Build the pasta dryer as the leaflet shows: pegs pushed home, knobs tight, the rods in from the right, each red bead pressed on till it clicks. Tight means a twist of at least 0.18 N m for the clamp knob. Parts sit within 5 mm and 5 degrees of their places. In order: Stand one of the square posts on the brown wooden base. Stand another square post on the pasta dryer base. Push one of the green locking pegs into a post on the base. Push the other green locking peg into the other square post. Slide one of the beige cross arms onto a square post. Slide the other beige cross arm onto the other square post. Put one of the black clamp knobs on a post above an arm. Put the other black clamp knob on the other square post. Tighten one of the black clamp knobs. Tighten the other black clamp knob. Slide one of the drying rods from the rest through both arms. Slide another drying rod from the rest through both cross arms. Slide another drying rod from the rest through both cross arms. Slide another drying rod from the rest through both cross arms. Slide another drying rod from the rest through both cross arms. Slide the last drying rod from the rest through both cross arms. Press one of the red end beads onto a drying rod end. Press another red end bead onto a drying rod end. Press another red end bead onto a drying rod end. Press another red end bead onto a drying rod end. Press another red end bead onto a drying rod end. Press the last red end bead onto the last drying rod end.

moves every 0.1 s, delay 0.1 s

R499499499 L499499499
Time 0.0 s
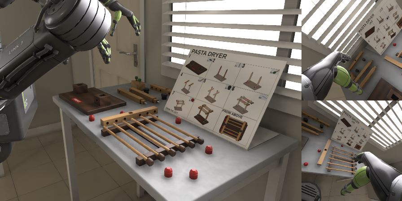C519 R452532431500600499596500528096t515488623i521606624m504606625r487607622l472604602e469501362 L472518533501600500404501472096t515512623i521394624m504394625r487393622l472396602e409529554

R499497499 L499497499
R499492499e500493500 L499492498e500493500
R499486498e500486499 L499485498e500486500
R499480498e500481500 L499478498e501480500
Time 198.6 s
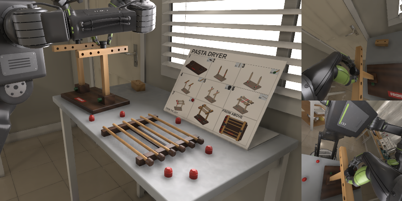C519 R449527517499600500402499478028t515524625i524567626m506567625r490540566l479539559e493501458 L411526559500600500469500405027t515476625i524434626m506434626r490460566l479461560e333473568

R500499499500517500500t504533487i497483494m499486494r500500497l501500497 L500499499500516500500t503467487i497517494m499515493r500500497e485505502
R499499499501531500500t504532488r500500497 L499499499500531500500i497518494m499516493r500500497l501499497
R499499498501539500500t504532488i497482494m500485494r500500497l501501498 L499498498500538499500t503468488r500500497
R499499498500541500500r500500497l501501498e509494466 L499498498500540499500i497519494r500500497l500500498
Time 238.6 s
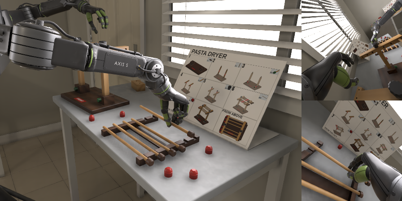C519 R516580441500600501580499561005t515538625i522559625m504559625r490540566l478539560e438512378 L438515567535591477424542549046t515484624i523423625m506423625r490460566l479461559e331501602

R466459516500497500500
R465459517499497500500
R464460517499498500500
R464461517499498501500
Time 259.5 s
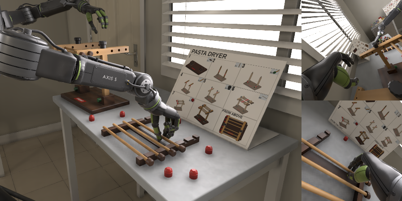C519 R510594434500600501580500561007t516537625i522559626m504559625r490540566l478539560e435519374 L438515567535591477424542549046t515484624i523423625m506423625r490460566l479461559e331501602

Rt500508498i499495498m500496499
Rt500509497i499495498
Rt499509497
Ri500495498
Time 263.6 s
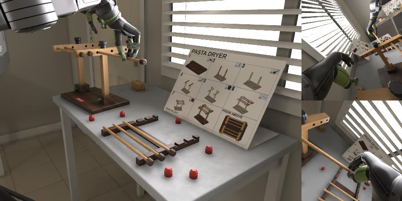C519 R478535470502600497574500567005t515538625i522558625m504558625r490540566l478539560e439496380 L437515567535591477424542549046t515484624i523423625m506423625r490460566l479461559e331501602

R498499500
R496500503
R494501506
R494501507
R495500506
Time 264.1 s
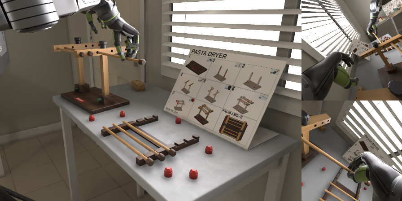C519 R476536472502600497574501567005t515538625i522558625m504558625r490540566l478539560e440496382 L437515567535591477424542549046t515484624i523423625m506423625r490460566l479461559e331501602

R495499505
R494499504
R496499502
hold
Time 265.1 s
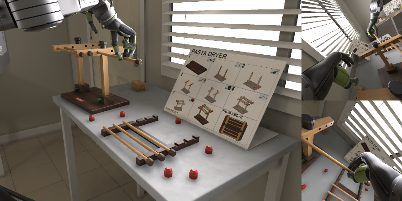C519 R473536476502600497574501567005t515538625i522558625m504558625r490540566l478539560e442496385 L437515567535591477424542549046t515484624i523423625m506423625r490460566l479461559e331501602

R483498518
R479498522500499500500
R475498526e508491525
R473499528
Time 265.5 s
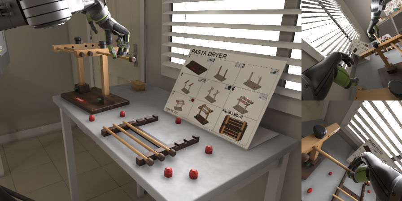C519 R465535485503600497573500568005t515538625i522558625m504558625r490540566l478539560e445493394 L437515567535591477424542549046t515484624i523423625m506423625r490460566l479461559e331501602

R473499528
R475499526
R477499524
R482498517
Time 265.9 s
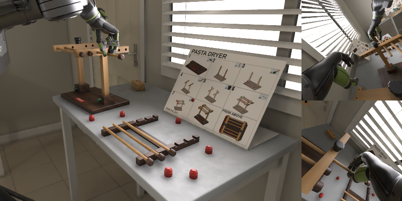C519 R454535497503600496573501568005t515538625i522558625m504558625r490540566l478539560e448490407 L437515567535591477424542549046t515484624i523423625m506423625r490460566l479461559e331501602

R488498511
R494499504
hold
R499499498
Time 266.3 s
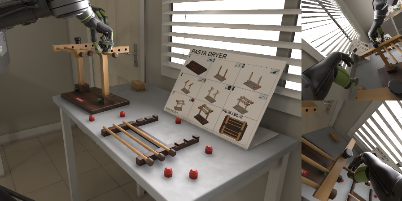C519 R450535501503600496574500568005t515538625i522558625m504558625r490540566l478539560e449490411 L437515567535591477424542549046t515484624i523423625m506423625r490460566l479461559e331501602

hold
Rt499501500i500496499m500497499
R499499499i500499500m500499500
R499499500t500499500i500501500m500501500
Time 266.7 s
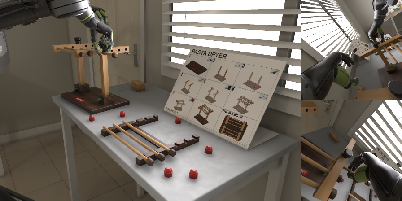C519 R450535501503600496573500568006t514536625i522558625m504558625r490540566l478539560e449490411 L437515567536591477424542549046t515484624i523423625m506423625r490460566l479461559e331501602

R499499499t500498499i500504500m500504500
R499498498t500496499i499506500m500506500
R499489498t500492499i501507500m501507500
R497480499i502503500m502503500e497487502
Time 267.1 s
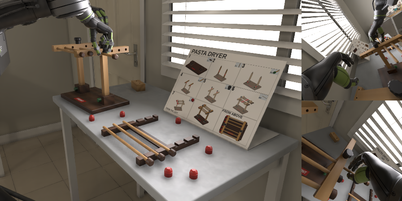C519 R450535502503600496573501568015t514533624i521563625m504563625r490540566l478539560e449489411 L437515567535591477424542549046t515484624i523423625m506423625r490460566l479461559e331501602

R485476504t501496500
R471479510501500501500i501500500
R461486517
R458493524501500501500
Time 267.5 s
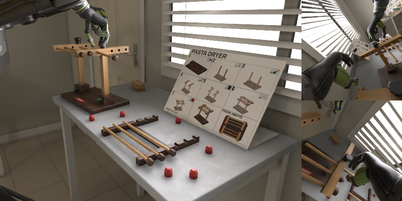C519 R441526505502600497574500568022t515528624i523565625m506565625r490540566l478539560e447482418 L437515567535591477424542549046t515484624i523423625m506423625r490460566l479461559e331501602

R470498535502500502500
R487502539e495497540
R496509528501500501500
R499513513
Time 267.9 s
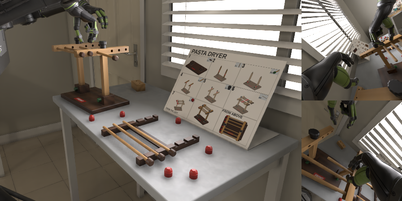C519 R431526520500600498574501568022t515528624i523565625m506565625r490540566l478539560e445480434 L437515567535591477424542549046t515484624i523423625m506423625r490460566l479461559e332501602

R500509502
hold
hold
hold
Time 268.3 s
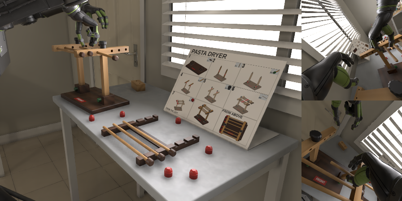C519 R431530522500600499574501568022t515528624i523565625m506565625r490540566l478539560e446482435 L438515567535591477424542549046t515484624i523423625m506423625r490460566l479461559e331501602

hold
hold
R500504499
R500509498
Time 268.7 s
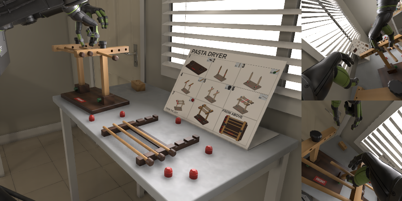C519 R431530522500600499574501568022t515528624i523565625m506565625r490540566l478539560e446482435 L437515567536591477424542549046t515484624i523423625m506423625r490460566l479461559e331501602

R499511498
R499510499
R499506499
hold
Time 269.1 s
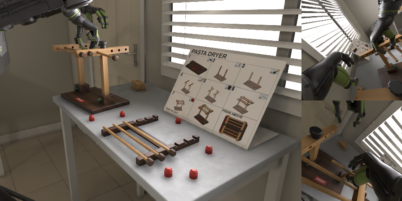C519 R431535522500600499574501568022t515528624i523565625m506565625r490540566l478539560e447485435 L437515567535591477424542549046t515484624i523423625m506423625r490460566l479461559e331501602

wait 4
R500499498
hold
hold
hold
Rt499503501i498498500m499497500
hold
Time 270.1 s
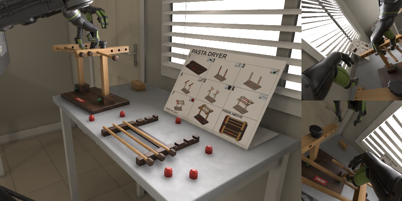C519 R431535522500600499574501568022t515528624i523565625m506565625r490540566l478539560e447485435 L437515567536591477424542549046t515484624i523423625m506423625r490460566l479461559e331501602

Rt500504500i499498500m499497500
Rt501506499i500498500m499496499
Rt501506499i500498500m499496499
Rt501505500i500498500m499496499
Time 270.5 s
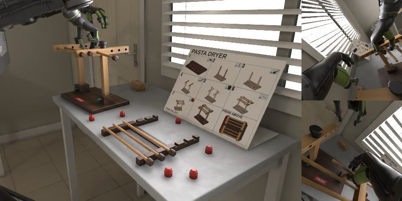C519 R431535522500600499574501568013t515534625i522562625m504560625r490540566l478539560e447485435 L437515567535591477424542549046t515484624i523423625m506423625r490460566l479461559e331501602

Rt501505500i500498500m500496499
Rt500505499i500498500
Rt500507499i500498500
Rt500509498i500498500m500497499
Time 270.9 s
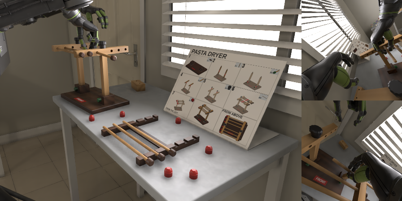C519 R431535522500600499574501568007t516537625i522560625m504558625r490540566l478539560e447485435 L437515567535591477424542549046t515484624i523423625m506423625r490460566l479461559e331501602

Rt499509498i500497500
Ri499497500
R498499500t498506498i499496499
R492499506
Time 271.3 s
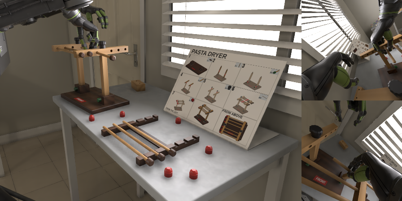C519 R431535522500600499574501568006t515539625i521560626m504559625r490540566l478539560e447485435 L437515567535591477424542549046t515484624i523423625m506423625r490460566l479461559e331501602

R486500513499501499500
R480500520498501498500
R478500523498500498500
R480500520498500498500e487494530
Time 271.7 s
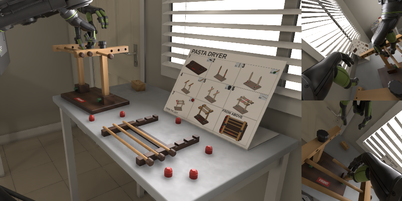C519 R425535529501600497574501567006t514538625i521559626m504559625r490540566l478539560e443483448 L437515567535591477424542549046t515484624i523423625m506423625r490460566l479461559e331501602

R484500514
R491500507500500499500
hold
hold
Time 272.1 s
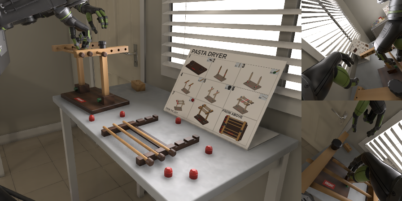C519 R419536535503600495574501567006t514538625i521559626m504559625r490540566l478539560e440482454 L437515567535591477424542549046t515484624i523423625m506423625r490460566l479461559e332501602

hold
hold
hold
R496498502
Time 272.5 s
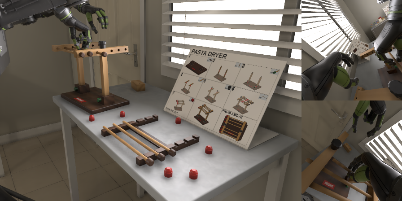C519 R420536535503600495574501567006t514538625i521559626m504559625r490540566l478539560e440482454 L437515567535591477424542549046t515484624i523423625m506423625r490460566l479461559e331501602

R493498504500499500500
R492498504
R494499504
R496499502
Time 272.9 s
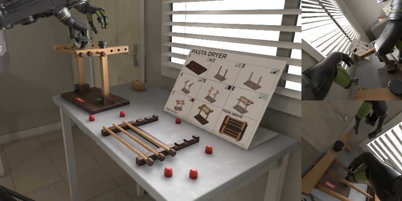C519 R417535537503600495573501568006t514538625i521559626m504559625r490540566l478539560e438482456 L437515567536591477424542549046t515484624i523423625m506423625r490460566l479461559e331501602

hold
hold
hold
R496499502
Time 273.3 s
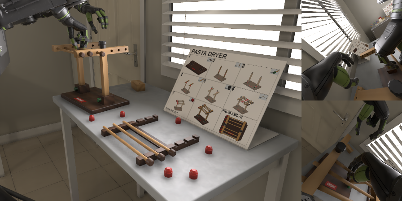C519 R417535537503600495573501568006t514538625i521559626m504559625r490540566l478539560e438482457 L437515567535591477424542549046t515484624i523423625m506423625r490460566l479461559e331501602

R492499507
R489498510
R488498510
R489499509
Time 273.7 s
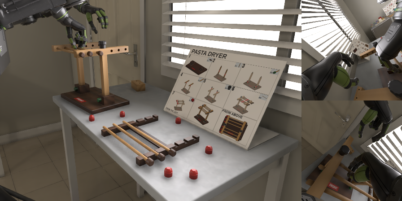C519 R413535542503600495574501568006t514538625i521559626m504559625r490540566l478539560e435482462 L437515567536591477424542549046t515484624i523423625m506423625r490460566l479461559e331501602

R492499507
R496499503
R498499499
R499499498
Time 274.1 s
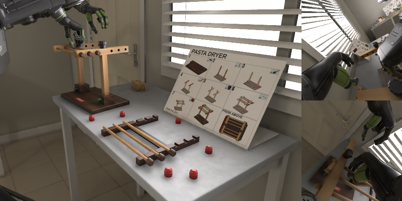C519 R411535544503600495574501568006t514538625i521559626m504559625r490540566l478539560e434482464 L437515567535591477424542549046t515484624i523423625m506423625r490460566l479461559e332501602

hold
hold
R499499499t499501499i500498499m500497499 L494499505
Rt500501500i500499500m500499500 L489499512
Rt500499500i500501500m500501500 L484498521
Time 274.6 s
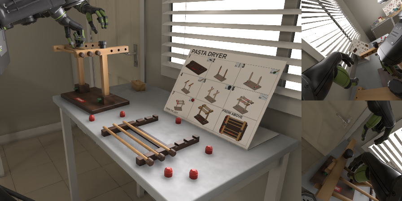C519 R411535544503600495573501568007t514537625i521559625m503558625r490540566l478539560e434482464 L436515569535591477424542549046t515484624i523423625m506423625r490460566l479461559e329502602

R498497499t500498500i500504500m500504500 L479498528
R499489499t500496500i499506500m499506500 L476499533
R501480497t500491499i501507500m501508500 L474499535
R508474487t501493499i502503500m502503500e503486486 L476498533
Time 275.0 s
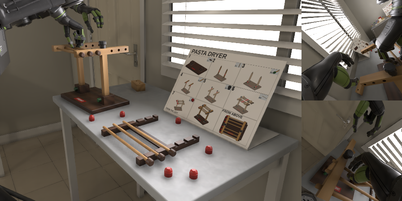C519 R410532544504600495573501568015t514534625i521564626m503564625r490540566l478539560e433480464 L427515582536590477424543549046t515484624i523423625m506423625r490460566l479461559e320504601

R517472476501501500500m503500500e508481473 L479498528
R526477466501501501500t501499500e514485462 L484498520
R531483459501501501500i501499500e518494456 L490499512
R533486456e518500454 L495499505
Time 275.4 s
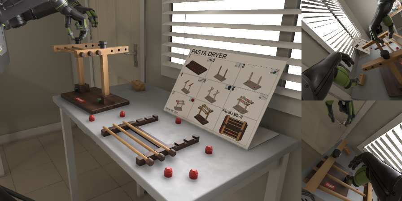C519 R419523534503600496574500567022t515528624i523566626m506565625r490540566l478539560e439474448 L419515594536590477424543549046t515484624i523423625m506423625r490460566l479461559e316505601

R533487457500501500500e515502453
R533487457500501500500e511502452
R532487457500501500500
R532488457500501500500
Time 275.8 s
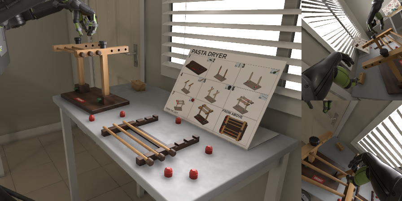C519 R434517515503600497575500566022t515528624i524565626m506565625r490540566l478539560e445476426 L418515595536591477424543549046t515484624i523423625m506423625r490460566l479461559e316505601

R534491456500501501500
R534496455500501501500
R534501455501502500500
R533507456e495516455
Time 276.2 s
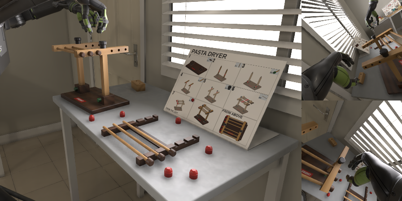C519 R449514497502600498576500565022t515528624i524565626m506565625r490540566l478539560e445482404 L418515595536590477424543549046t515484624i523423625m506423625r490460566l479461559e316505601

R532513457500501500500e492517457
R530520459
R528525461500501500500
R527530463
